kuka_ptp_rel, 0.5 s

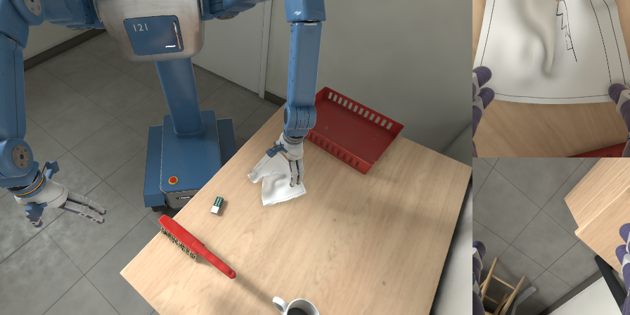R joints 123 0 64 0 -57 -90, 670 -225 199, 2 0 -100, 0 100 0, 126, tips 0 -75 146, 12 74 147, -12 74 147. L joints 127 28 98 -31 -32 22, 508 365 78, -4 -2 -100, -95 -30 4, 115, tips 0 66 146, 12 -65 147, -12 -66 147. Torso joints 590. Camera 996 153 799, -60 6 -80, 13 99 -2

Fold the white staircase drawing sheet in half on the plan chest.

R: PTP_REL {A1 0.05, A2 -0.03, A3 0.07, A4 0.00, A5 0.03, A6 0.02}
L: PTP_REL {A1 -5.74, A2 -0.52, A3 -1.93, A4 1.25, A5 5.00, A6 -1.28}
L: GRIP(116.3)
L: SET_thumb({thumb_x 0.0, thumb_y 3.4, thumb_z -0.6})
L: SET_index({index_x 0.0, index_y -1.7, index_z -1.4})
L: SET_middle({middle_x 0.0, middle_y -2.1, middle_z -1.4})
